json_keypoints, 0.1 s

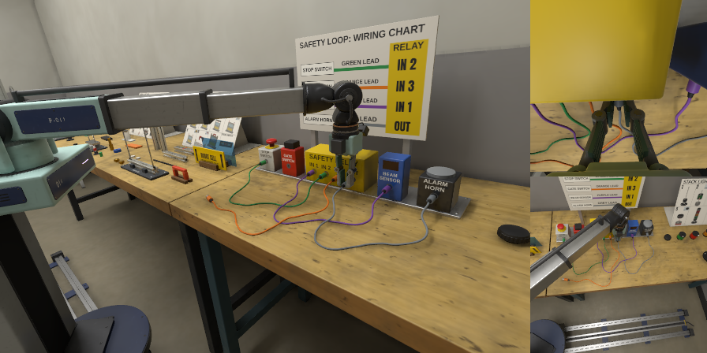R 922 -243 55, 0 0 -100, 56 -83 0, 14. Base. Camera 578 -924 381, 16 92 -37, 97 -21 -10
{"arm": {"points": [921.9, -243.5, 175.2, 913.0, -229.2, 55.2, 931.8, -257.0, 55.2]}, "base": [0.0, 0.0, 0.000]}

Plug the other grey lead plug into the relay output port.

{"arm": {"points": [931.4, -237.6, 176.2, 926.2, -228.8, 56.2, 937.6, -245.7, 56.2]}}
